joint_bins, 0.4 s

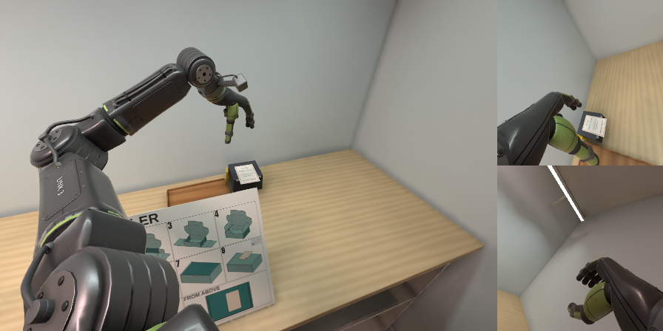R joints 57 113 -68 121 45 40 51, 397 -339 1238, 69 58 -43, 33 27 90, 44, tips 14 17 124, 21 77 125, 4 77 125, -12 77 122, -27 80 109. L joints 125 90 -101 98 81 -76 23, 441 519 1167, 6 -4 -100, -97 -25 -5, 93, tips 15 8 124, 24 -99 126, 6 -101 126, -10 -40 66, -21 -39 60. Torso joints 471. Base. Head 49 36. Camera 79 66 1457, 54 61 -58, 75 -66 0

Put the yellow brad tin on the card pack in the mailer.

128 128 128 128 128 128 128 119 128 128 128 128 128 128 128 128 128 128 128 128 128 128 128 121 133 124 121 121 145 137 171 128 123 128 128 139 128 128 139 128 128 128 128 128 128 128 128 128 128 128 128 128
